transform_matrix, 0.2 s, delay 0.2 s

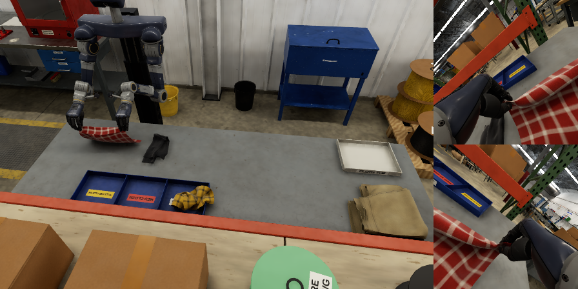R 565 -132 138, 35 0 -94, 94 1 35, 0, tips 16 39 125, 21 52 126, 5 51 126, -13 47 122, -27 49 110. L 552 114 141, 35 0 -94, -94 -1 -35, 0, tips 14 -38 124, 22 -52 126, 2 -49 125, -12 -47 122, -27 -79 110. Base. Camera 1684 790 1183, -71 -9 -70, -11 99 -2
right matrix: -0.007 0.937 0.348 0.565 1.000 0.007 0.003 -0.132 0.001 0.348 -0.937 0.138; gripper: 0.000; thumb: 0.016 0.039 0.125; index: 0.021 0.052 0.126; middle: 0.005 0.051 0.126; ring: -0.013 0.047 0.122; little: -0.027 0.049 0.110
left matrix: 0.010 -0.937 0.349 0.552 -1.000 -0.009 0.003 0.114 0.001 -0.349 -0.937 0.141; gripper: 0.000; thumb: 0.014 -0.038 0.124; index: 0.022 -0.052 0.126; middle: 0.002 -0.049 0.125; ring: -0.012 -0.047 0.122; little: -0.027 -0.079 0.110
base: 0.000 0.000 0.000

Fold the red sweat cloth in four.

right matrix: -0.008 0.930 0.367 0.591 1.000 0.006 0.005 -0.131 0.003 0.367 -0.930 0.139; thumb: 0.021 0.083 0.099; index: 0.018 0.026 0.113; middle: 0.005 0.038 0.119
left matrix: 0.010 -0.930 0.367 0.577 -1.000 -0.009 0.005 0.114 -0.002 -0.367 -0.930 0.142; thumb: 0.021 -0.080 0.100; index: 0.018 -0.025 0.112; middle: 0.006 -0.038 0.118
